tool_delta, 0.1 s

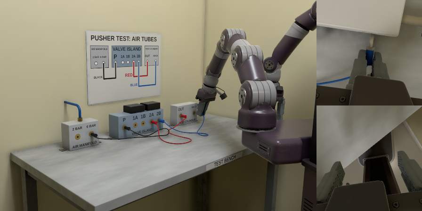R 466 300 1362, 0 100 0, 97 0 23, 94. L 218 335 1633, -21 95 24, 75 0 67, 14. Base. Camera 393, 0 18 98, 100 -1 0

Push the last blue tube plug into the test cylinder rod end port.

R500500500 L514500505500500500486 B500500500
